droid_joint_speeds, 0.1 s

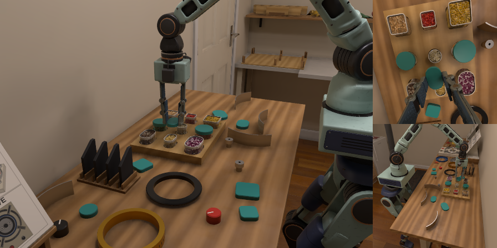R joints -31 36 -20 95 15 52 88, 532 149 101, 0 0 -100, -99 -12 0, 37. Torso joints 406. Base. Camera 149 1008 496, 33 -85 -41, -93 -37 0

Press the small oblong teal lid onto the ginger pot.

[-0.22, 0.08, 0.01, -0.01, 0.05, -0.07, 0.39, 1.00, 0.000, 0.000, 0.000, 0.00]
